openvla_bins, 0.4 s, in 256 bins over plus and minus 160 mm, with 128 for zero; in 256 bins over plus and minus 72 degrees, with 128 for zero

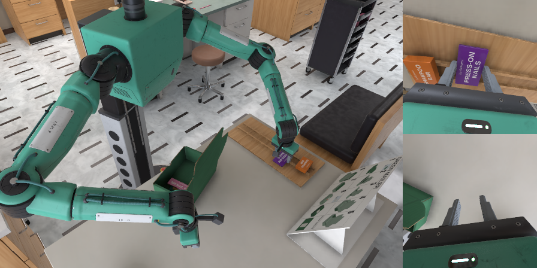R -21 319 880, 16 63 76, 10 75 -65, 40. L 380 104 1322, 15 59 79, -69 -51 52, 53. Base. Camera 1014, 1 -72 -69

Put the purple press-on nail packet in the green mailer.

128 128 128 128 128 128 94 125 121 119 128 127 128 106 128 128 128
